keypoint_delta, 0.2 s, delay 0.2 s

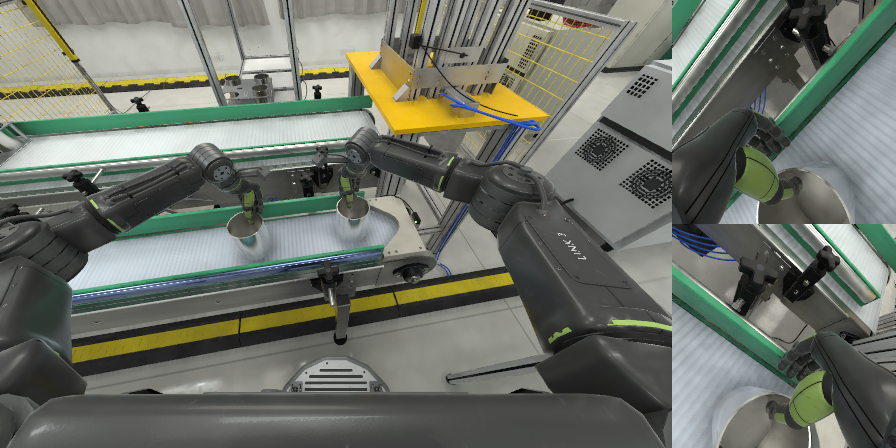R 34 506 496, 5 96 -26, -21 27 94, 38, tips 15 19 124, 21 74 125, 4 70 124, -13 74 122, -28 77 109. L -240 508 434, 0 96 -29, -6 -29 -96, 40, tips 15 -19 125, 21 -74 126, 4 -74 125, -13 -75 121, -27 -77 109. Base. Head 0 52. Camera 592, 0 79 62, 100 0 0

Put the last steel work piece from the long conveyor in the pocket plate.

R501503501497503512503496484t500508500i500491500m500494501r500491500l501491500 L500500501501506517499495482t500490500i500510500m500509500r500509500l500508500 B500500500
